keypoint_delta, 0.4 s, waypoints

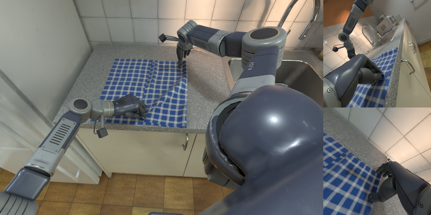R 95 513 737, 0 100 0, 6 0 100, 70, tips 15 4 125, 21 89 125, 4 90 125, -12 90 122, -27 91 108. L -78 542 402, 43 88 21, -79 48 -39, 0, tips 15 -43 125, 22 -52 126, 2 -50 125, -13 -47 122, -28 -49 109. Camera 574, 0 77 63, 100 0 0

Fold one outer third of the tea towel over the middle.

R501500501496499493499500502t500500500i500500500m500499500r500500500l500500500 L471518477541472527535464526t505463480i496522490m503510494r500500500l500500500
